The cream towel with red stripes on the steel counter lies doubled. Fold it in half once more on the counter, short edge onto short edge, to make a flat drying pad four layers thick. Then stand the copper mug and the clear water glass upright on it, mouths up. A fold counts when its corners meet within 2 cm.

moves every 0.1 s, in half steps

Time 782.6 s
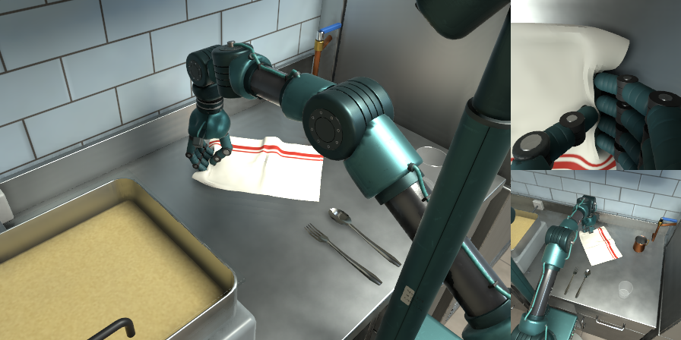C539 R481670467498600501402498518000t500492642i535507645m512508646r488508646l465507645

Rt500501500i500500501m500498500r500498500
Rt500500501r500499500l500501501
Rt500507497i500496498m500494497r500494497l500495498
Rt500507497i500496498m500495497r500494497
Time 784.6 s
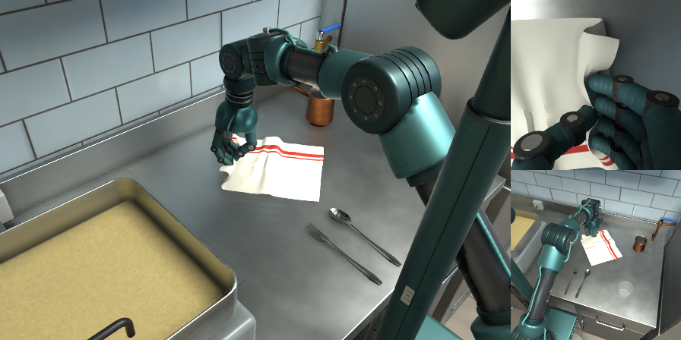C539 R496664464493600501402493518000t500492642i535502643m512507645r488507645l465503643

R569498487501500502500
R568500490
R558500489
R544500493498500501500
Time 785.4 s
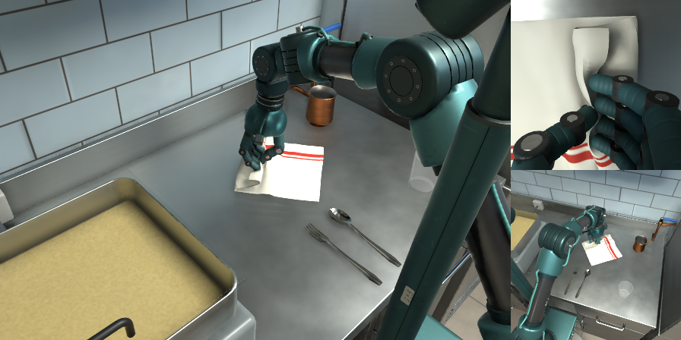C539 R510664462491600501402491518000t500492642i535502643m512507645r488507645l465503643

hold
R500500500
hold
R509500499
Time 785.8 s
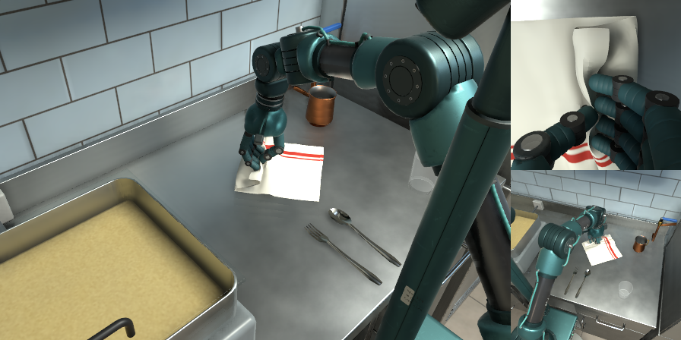C539 R510664462491600501402491518000t500492642i535502643m512507645r488507645l465503643

R521500497
R541498495501500502500
R555498491
R562496491501500502500
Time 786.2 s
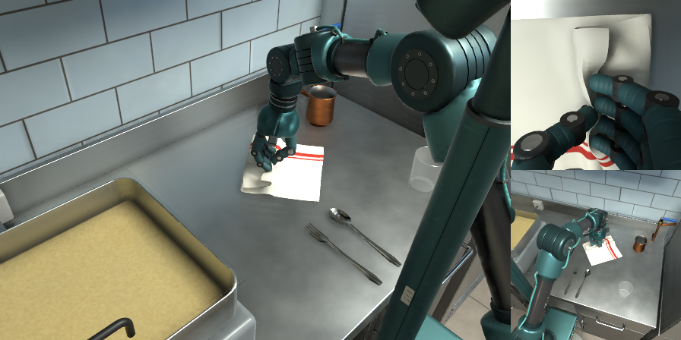C539 R518663461490600502402490518000t500492642i535502643m512507645r488507645l465503643

R564500490
R562500491
R561504490
R553504492
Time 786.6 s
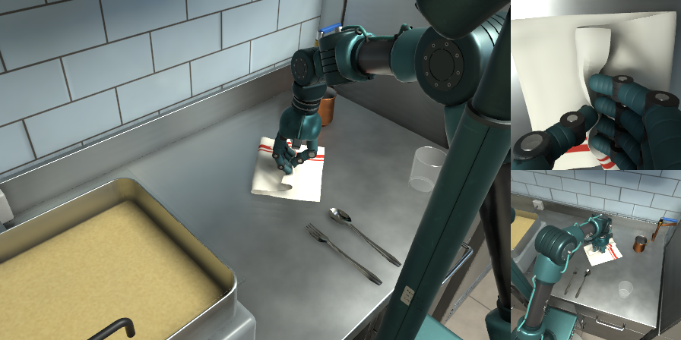C539 R530664459490599502402490518000t500492642i535502643m512507645r488507645l465503643

R545504494
R530502496
R515502498
hold
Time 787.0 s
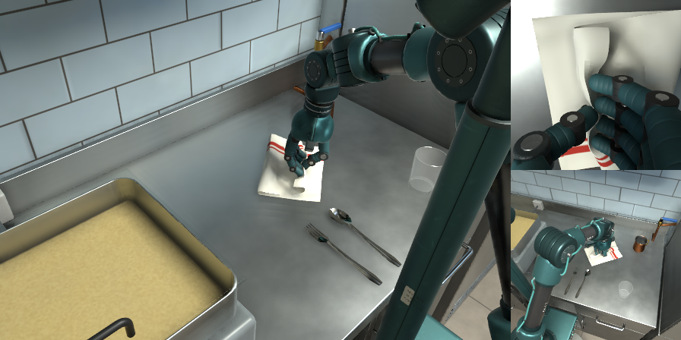C539 R535664459490599502402490518000t500492642i535502643m512507645r488507645l465503643

hold
hold
hold
R502504499499500498500
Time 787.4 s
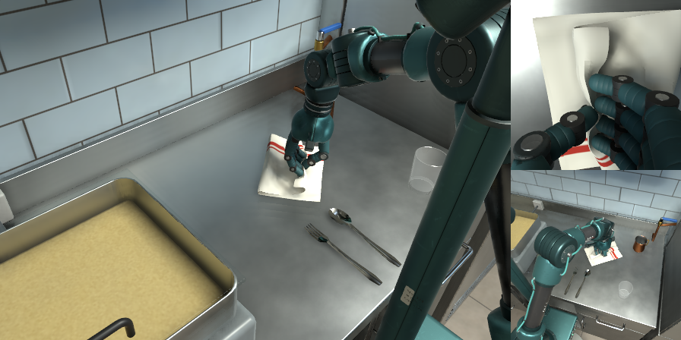C539 R536664459490600502402490518000t500492642i535502643m512507645r488507645l465503643

R502508499500500496500
R501510497499500494500
R501510497499500494500
R502508499499500494500
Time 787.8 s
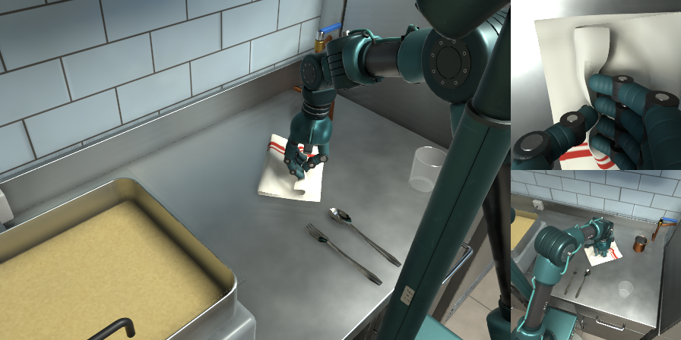C539 R536666458493600501402493518000t500492642i535502643m512507645r488507645l465503643

hold
hold
hold
hold
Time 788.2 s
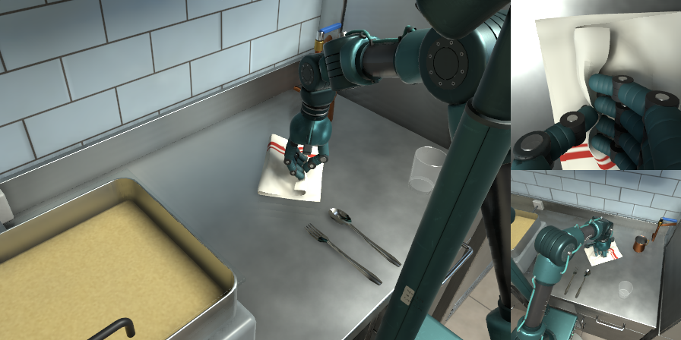C539 R536666458495600501402495518000t500492642i535502643m512507645r488507645l465503643

R496498500t500491502i500511504m500507502r500507502l500511503
R494498501t500485502i500514504m500513502r500513502l500514503
R492500502t500480502i500516503m500518502r500518502l500516503
R494500501i500514501r500513500l500514501
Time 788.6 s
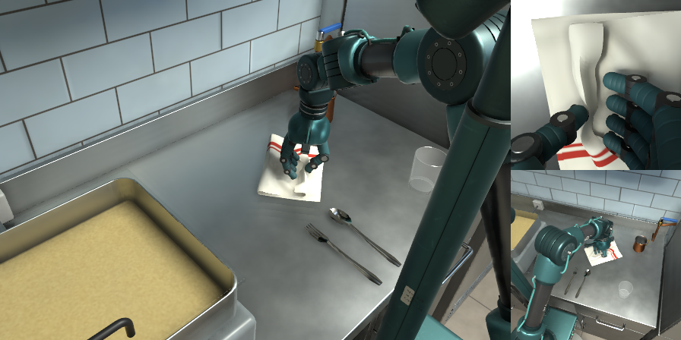C539 R535666459495600501402495518022t500480644i535517647m512520647r488520647l465517646

R493500500t500488500i500513500m500510500r500510500l500513500
R493498500t500489500i500512500m500509500r500509500l500512500
R492498502
R492498502i500505500r500504500
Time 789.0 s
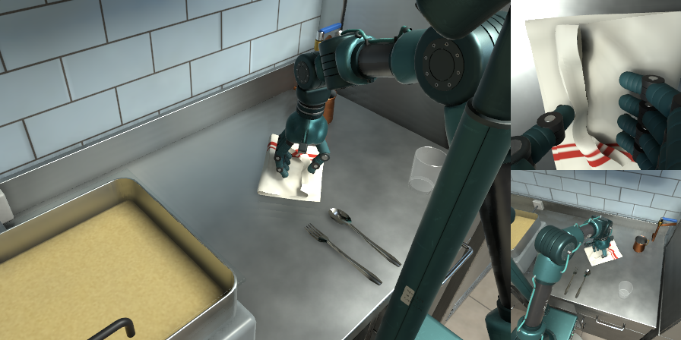C539 R534666459495600501402495518043t500469645i535529647m512530647r488530647l465529647

R492500502
R492500502
R492498502
R494498501
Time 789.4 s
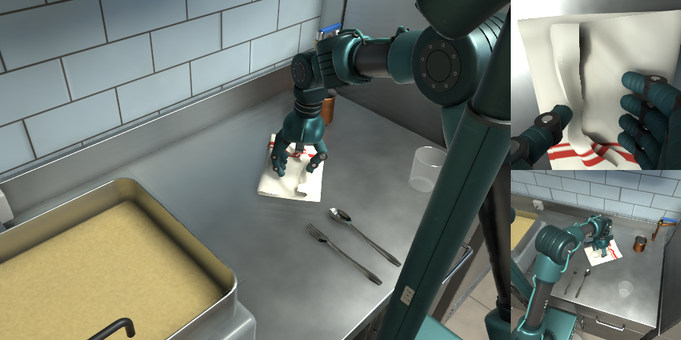C539 R532665459495600501402495518046t500467645i535531647m512531647r488531647l465530647

R494500501
R494500501
hold
hold
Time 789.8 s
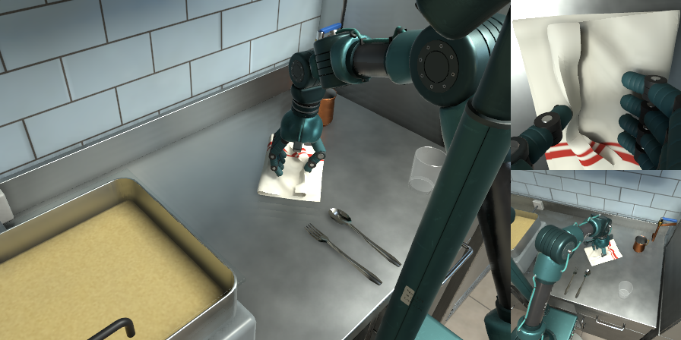C539 R531665459495600501402495518046t500467645i535531647m512531647r488531647l465530647

hold
hold
hold
hold
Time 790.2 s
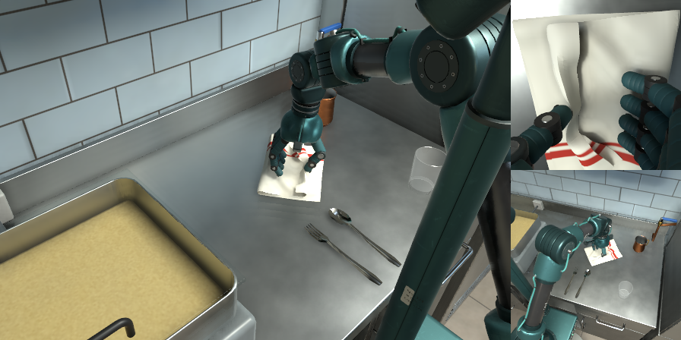C539 R531665459495600501402495518046t500467645i535531647m512531647r488531647l465530647

R504498491499500498500
R507498480499500494500
R507498468499500491500
R507500464
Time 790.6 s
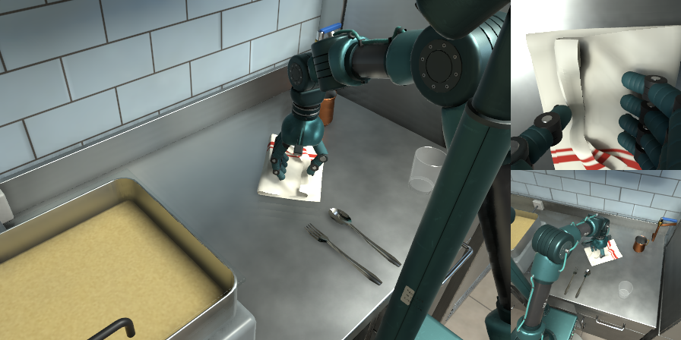C539 R532665455499600500402499518046t500467645i535531647m512531647r488531647l465530647

R503500461500500496500
R503504461
R504508467
R509510476
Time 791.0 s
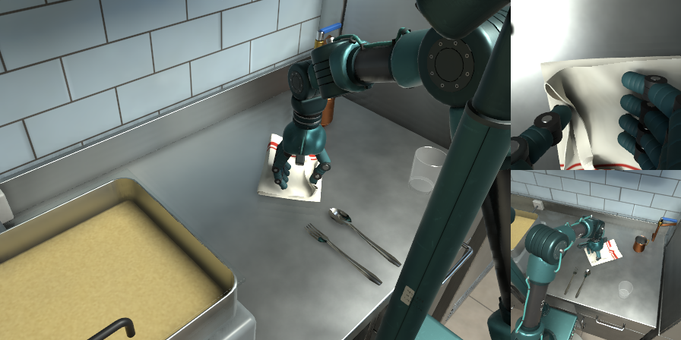C539 R533666448500600500402500518046t500467645i535531647m512531647r488531647l465530647

R516512484
R520510491
R525504495
R525502495
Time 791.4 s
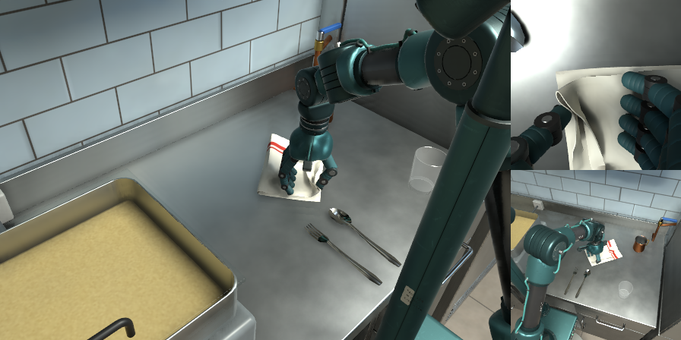C539 R536668446500600500402500518046t500467645i535531647m512531647r488531647l465530647

R523500496
R523500496
R523500496
R523500496
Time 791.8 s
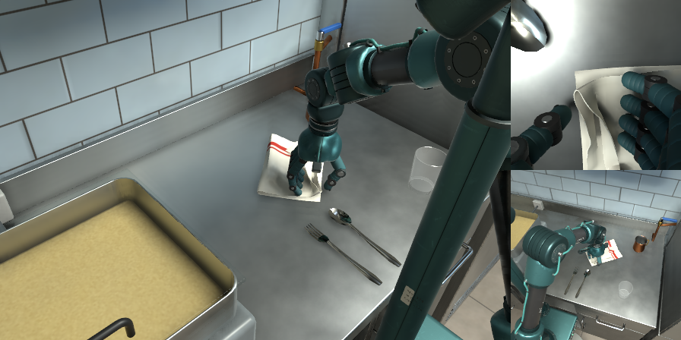C539 R542668446500600500402500518046t500467645i535531647m512531647r488531647l465530647

R515500498
hold
hold
hold
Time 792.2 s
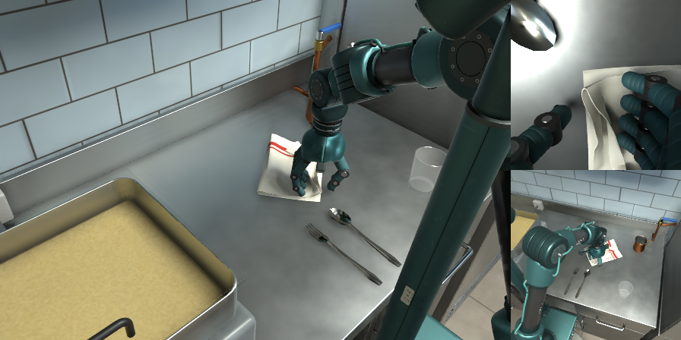C539 R543668445500600500402500518046t500467645i535531647m512531647r488531647l465530647

R492490502t500497500i500503500m500503500r500503500l500504500
R483478507t500493500i500507500m500506500r500507500l500507500
R478472522t500490500i500510500m500509500r500510500l500510500
R480474537t500488500i500511500m500511500r500511500l500511500
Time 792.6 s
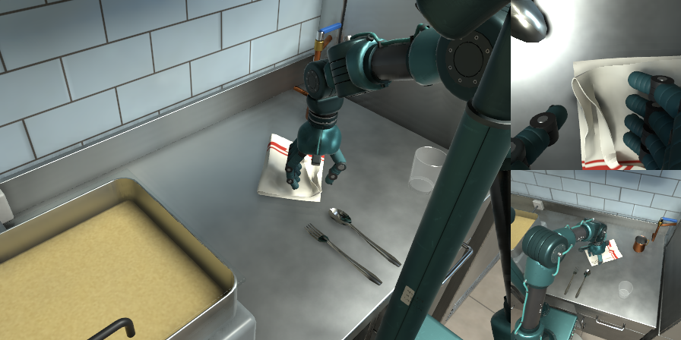C539 R540664447500600500402500518055t500463645i535537647m512536647r488536647l465536647

R485480553499500498500t500487500i500511500m500512500r500512500l500512500
R491484563t500487500i500512500m500512500r500512500l500512500
R493488571499500498500t500486500i500512500m500512500r500512500l500512500
R495488570499500498500i500509500m500509500r500509500l500509500
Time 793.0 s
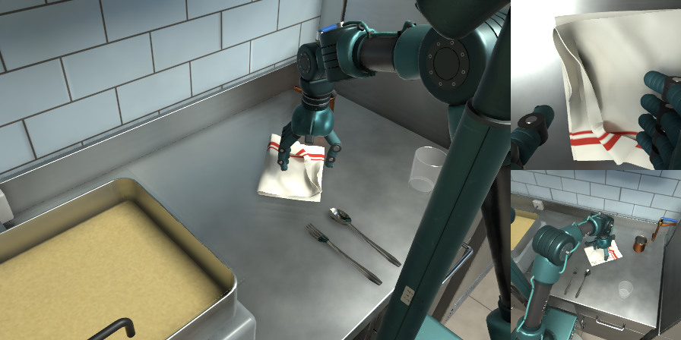C539 R538661460501600499402501518086t500448645i535552647m512552647r488552647l465552647

R495488570501500497500m500506499
R495488568501500497500
R497490558501500497500
R497494543
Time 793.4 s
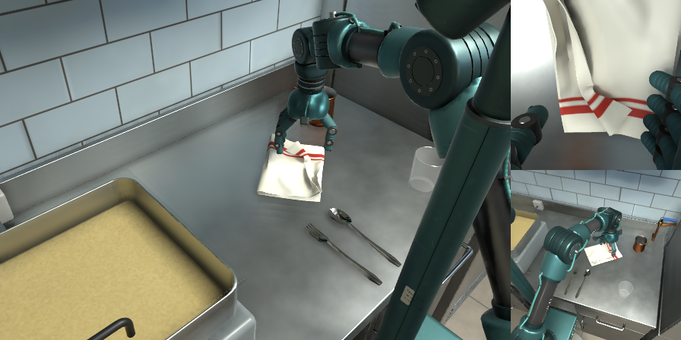C539 R537659471503600499402503518094t500444645i535555647m512556647r488556647l465555647

R498496524
hold
hold
hold
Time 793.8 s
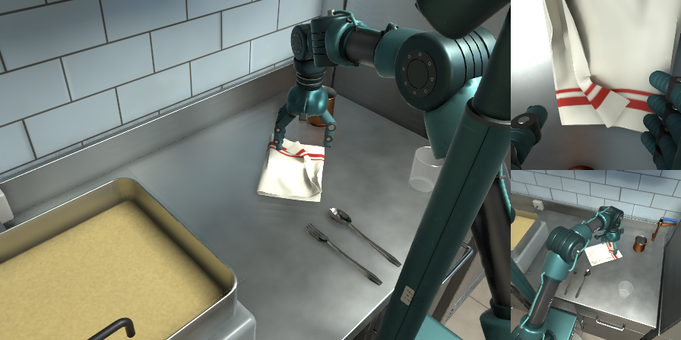C539 R537658474503600500402503518095t500443645i535555647m512556646r488556647l465556647

hold
R500502500500494500500
R498504501500488500500
R498508501500478500500
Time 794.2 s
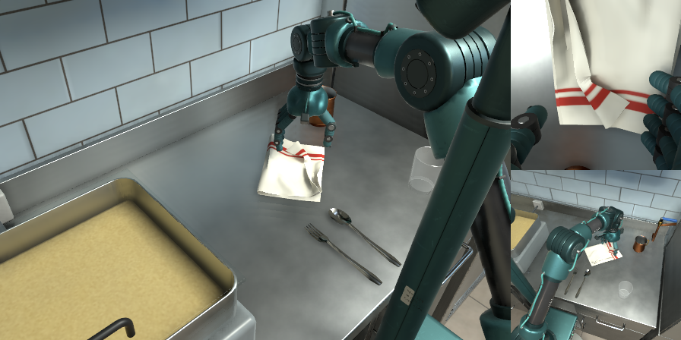C539 R537658474503600500401503513095t500443645i535555647m512556646r488556647l465556647

R497512502500472500500
R497514502500464500500
R497514502500460500500
R499516503500460500500
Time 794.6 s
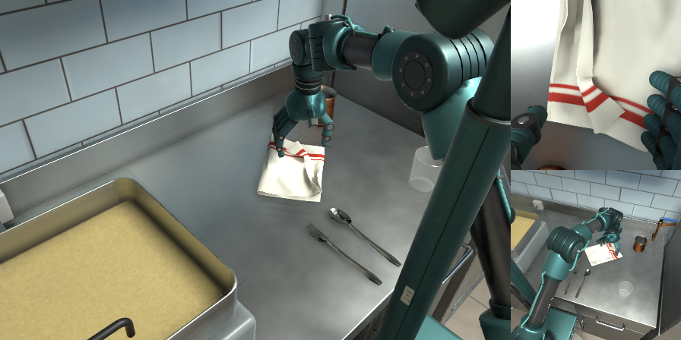C539 R536661475503600500401503489095t500443645i535555647m512556646r488556647l465556647

R499518503500462500500
R503520505500470500500
R507520505500478500500
R517520506
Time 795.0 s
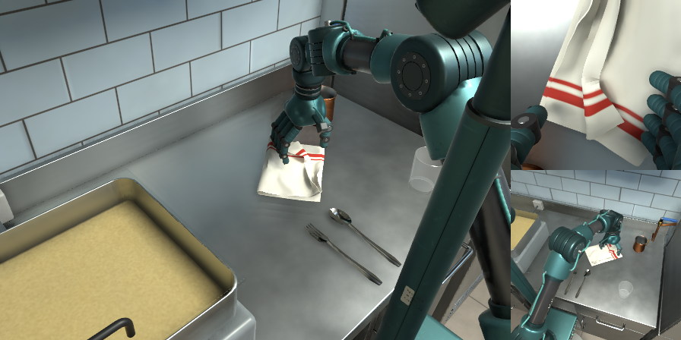C539 R537664476503600501404503472095t500443645i535555647m512556646r488556647l465556647

R525516506
R528512509
R528508509
R531504510
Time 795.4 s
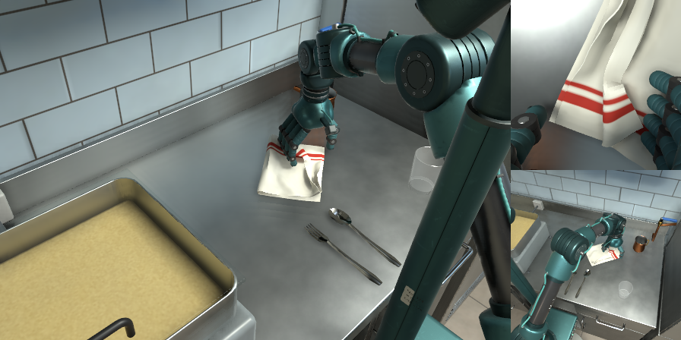C539 R542667477503600501405503470095t500443645i535555647m512556646r488556647l465556647

R535502512
R537500511
R537500511
R537500511
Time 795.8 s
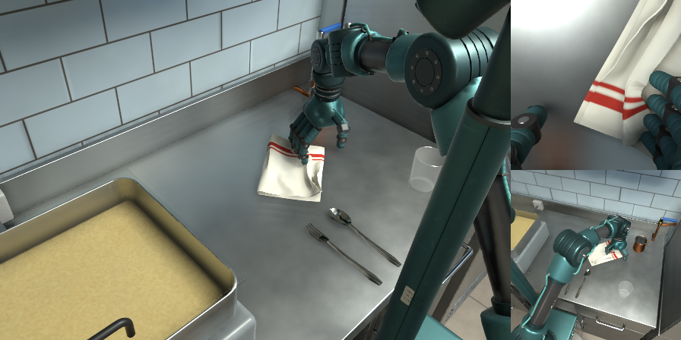C539 R549667479503600501405503470095t500443645i535555647m512556646r488556647l465556647

R535500512
R535500512
R537500511
R537500511
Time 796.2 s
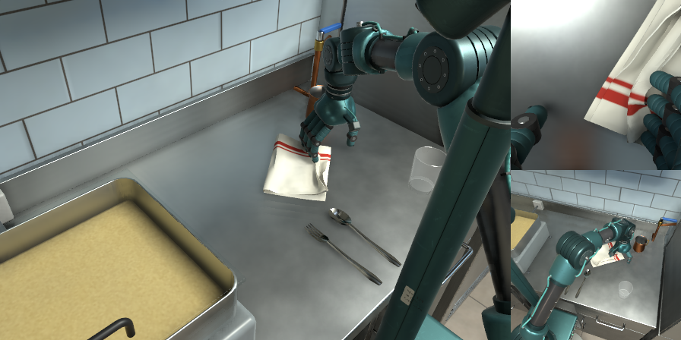C539 R556667482503600501405503470095t500443645i535556647m512556646r488556647l465556647

R537500511
R538498513
R537496511
R537490511
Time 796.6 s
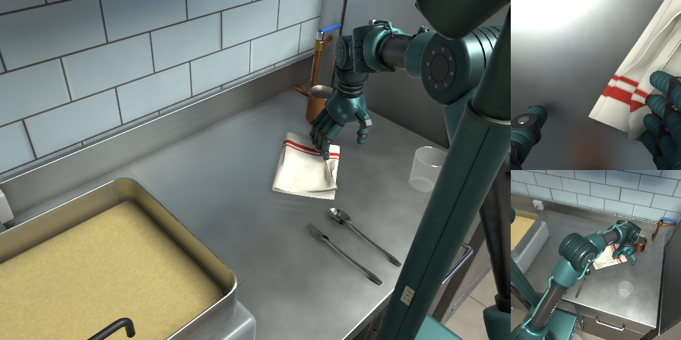C539 R564667484503600501405503470095t500443645i535556647m512556646r488556647l465556647

R534480510
R520462507
R508448502
R500446500
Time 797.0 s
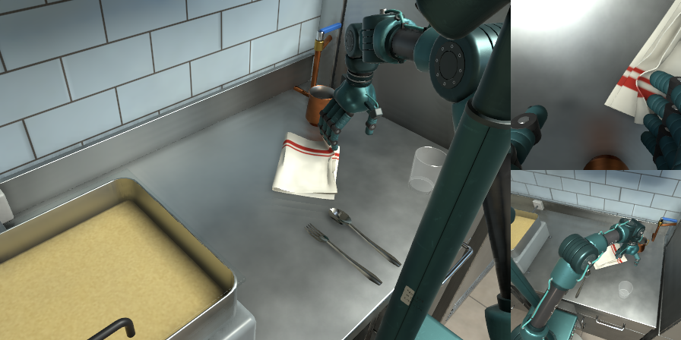C539 R567659485503600501405503470095t500443645i535556647m512556646r488556647l465556647

R497456499
R497476499
hold
hold
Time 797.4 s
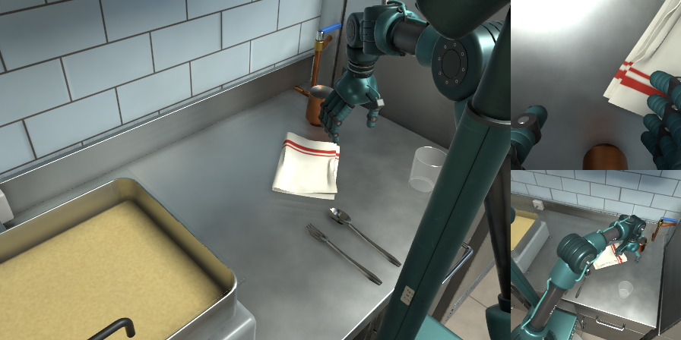C539 R567655485503600501405503470095t500443645i535556647m512556646r488556647l465556647

R499486503t500498500i500501500r500501500l500501500
R498470508t500496500i500503500m500503501r500503500l500503500
R494448517m500503501
R487438529503498501500m500502500
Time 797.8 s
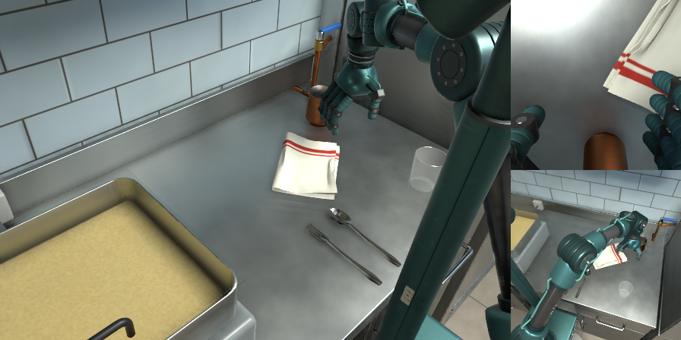C539 R566648487503600501405503470100t500440645i535558647m512559647r488558647l465558647

R476446554508498502500
R466466580513500506500l500501500
R458488599516500507500
R457496601518500508500
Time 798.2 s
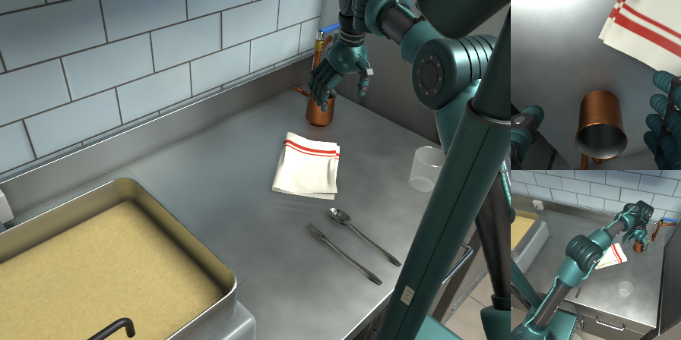C539 R561642500500600508405502470101t500440645i535558647m512559647r488558647l465559647

R459502593518500508500
R465502583516500507500
R473502565513500506500
R481502543509500504500
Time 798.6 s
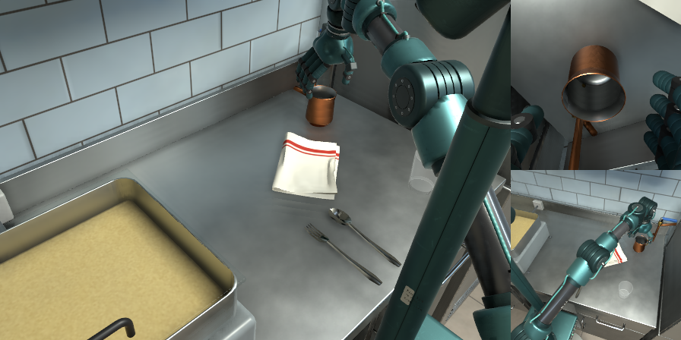C539 R553642517495598518405501470101t500439645i535558647m512559647r488558647l465559647

R491500524
hold
hold
hold
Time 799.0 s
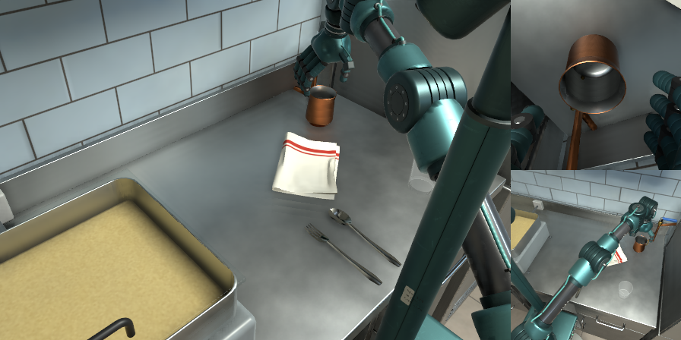C539 R552642519495598520405501470101t500439645i535558647m512559647r488558647l465559647

R502512499t500502500i500499500m500498500l500499500
R502526496t500505500i500496500m500495500r500497500l500496500
R504540495t500508500i500492500m500492500r500493500l500492500
R504548495t500511500i500490500m500490500r500490500l500490500
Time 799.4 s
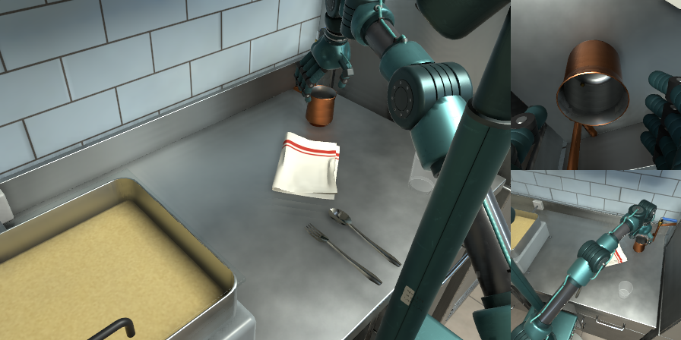C539 R553647519495598520405501470091t500444645i535553647m512553647r488554647l465553647

R503554498i500489500m500489500r500490500l500489500
R502552499t500507499i500489500m500488500r500490499l500489500
R500544500t500506499i500489500m500488500r500490499l500489500
R500534500t500506500i500495500m500495500r500489500l500490500
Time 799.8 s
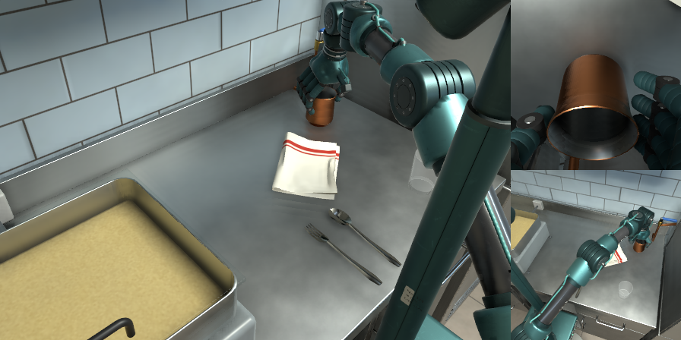C539 R553657518495598520405501470071t500451645i535540647m512540647r488542646l465540647

R500520500t500507500i500495500m500501500r500495500l500495500
Rt500497500i500499500m500499500r500500501l500500499
Rt500503500i500498500m500497500r500499500l500499500
Rt500509499i500496499m500494499r500496499l500497499
